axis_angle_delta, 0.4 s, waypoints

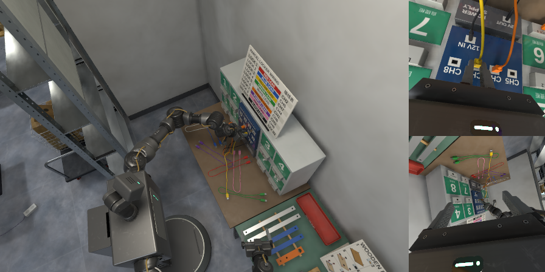R 541 -171 319, 18 80 -57, -98 22 0, 110. L 695 401 256, 68 12 -72, -17 98 0, 15. Base. Camera 378 -339 1643, 5 50 -86, 96 -26 -10

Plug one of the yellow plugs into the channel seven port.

right position: 0.0 0.1 0.0; rotation: -0.72 -0.50 0.47 0.5
left position: 0.7 0.1 0.0; rotation: -0.48 0.88 -0.05 0.5; gripper: 0.0
base: 0.0 0.0 0.0
